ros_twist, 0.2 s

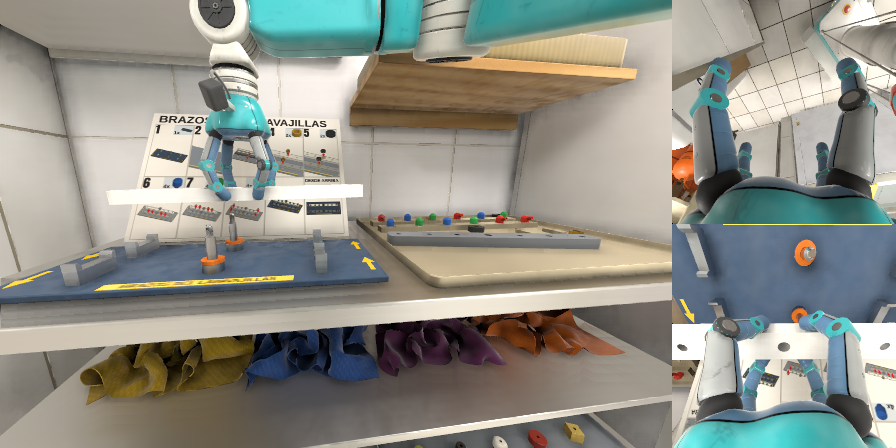R 516 -133 104, 1 -2 -100, 95 31 0, 48, tips 0 -30 123, 30 0 122, 0 31 122, -31 0 123. L 296 340 127, 0 0 -100, 0 -100 0, 126, tips 0 73 123, 73 0 123, 0 -73 123, -73 0 123. Base. Head -34 12. Camera 155 -52 124, 81 -55 -20, -56 -83 0

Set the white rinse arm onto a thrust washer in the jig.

right_twist: {linear: {x: 0.067, y: 0.074, z: -0.047}, angular: {x: 0.06, y: 0.02, z: -0.01}}
right_gripper: {position: 0.033}
right_thumb: {thumb_x: 0.000, thumb_y: 0.000, thumb_z: 0.000}
right_index: {index_x: 0.000, index_y: 0.000, index_z: 0.000}
right_middle: {middle_x: 0.000, middle_y: 0.000, middle_z: 0.000}
right_ring: {ring_x: 0.000, ring_y: 0.000, ring_z: 0.000}
left_twist: {linear: {x: 0.000, y: 0.000, z: 0.000}, angular: {x: 0.00, y: 0.00, z: 0.00}}
left_gripper: {position: 0.126}
left_thumb: {thumb_x: 0.000, thumb_y: 0.000, thumb_z: 0.000}
left_index: {index_x: 0.000, index_y: 0.000, index_z: 0.000}
left_middle: {middle_x: 0.000, middle_y: 0.000, middle_z: 0.000}
left_ring: {ring_x: 0.000, ring_y: 0.000, ring_z: 0.000}
cmd_vel: {linear: {x: 0.000, y: 0.000}, angular: {z: 0.00}}
head: {pan: 0.00, tilt: 0.00}
